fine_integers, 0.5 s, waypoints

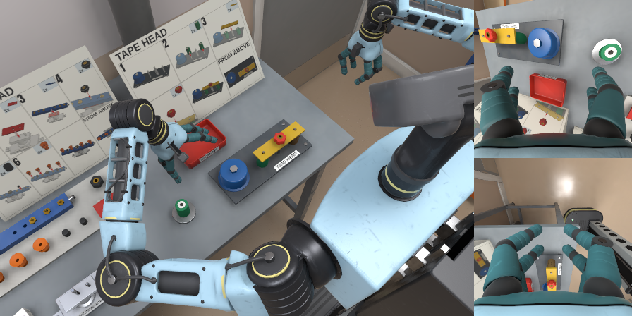R 363 -352 1031, 0 0 -100, -100 1 0, 30, tips 19 -23 131, 19 23 131, -19 23 131, -19 -23 131. L 451 156 1015, -18 -40 -90, -5 91 -40, 112, tips 19 66 131, 19 -66 131, -19 -66 131, -19 66 131. Base. Camera 14 370 1816, 39 -32 -87, -64 -77 0
36276,-35241,103120,22108,-22314,-42,3020,1858,-2298,13130,1857,2343,13139,-1857,2343,13139,-1857,-2336,13140,45104,15564,101521,188,-28930,6125,11170,1857,6610,13104,1857,-6614,13101,-1857,-6611,13103,-1857,6613,13102,0,0,0

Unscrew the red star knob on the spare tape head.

36259,-35317,103085,22117,-22324,-57,3012,1858,-2321,13130,1857,2332,13145,-1857,2333,13145,-1857,-2327,13146,42257,-108,102958,-21826,-22500,4328,11170,1856,6609,13104,1857,-6614,13101,-1857,-6613,13101,-1857,6611,13102,-4,-3,0
